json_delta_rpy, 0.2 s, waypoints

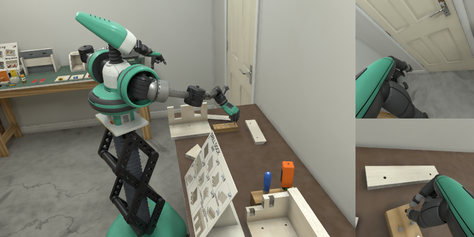R 627 -202 68, 17 4 -98, 27 -96 0, 0, tips 15 37 124, 17 56 126, 6 44 68, -10 42 60, -22 40 55. L 448 355 338, 17 1 -98, -98 -9 -17, 71, tips 15 12 123, 15 -104 124, 7 -44 74, -10 -40 66, -21 -39 59. Base. Camera -518 -1338 971, 47 74 -48, 82 -57 -8

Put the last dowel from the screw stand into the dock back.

{"right": {"position": {"x": -17.2, "y": 18.6, "z": 21.6}, "rotation": {"roll": 0.2, "pitch": 0.5, "yaw": 4.0}, "thumb": {"thumb_x": 0.3, "thumb_y": 6.3, "thumb_z": -1.8}, "index": {"index_x": 0.6, "index_y": -7.0, "index_z": -2.2}, "middle": {"middle_x": 0.0, "middle_y": 0.0, "middle_z": -0.2}, "ring": {"ring_x": -0.3, "ring_y": 0.3, "ring_z": -0.3}, "little": {"little_x": 0.3, "little_y": 0.0, "little_z": -0.1}}, "left": {"position": {"x": -0.4, "y": 0.0, "z": 0.2}, "thumb": {"thumb_x": -0.1, "thumb_y": 0.1, "thumb_z": 0.0}, "index": {"index_x": 0.0, "index_y": -1.7, "index_z": -0.7}, "middle": {"middle_x": 0.0, "middle_y": -0.3, "middle_z": -0.7}, "ring": {"ring_x": 0.0, "ring_y": -0.1, "ring_z": -0.5}, "little": {"little_x": 0.3, "little_y": 0.0, "little_z": 0.0}}, "base": {"forward": 0.0, "left": -0.2, "turn_left": 0.0}}
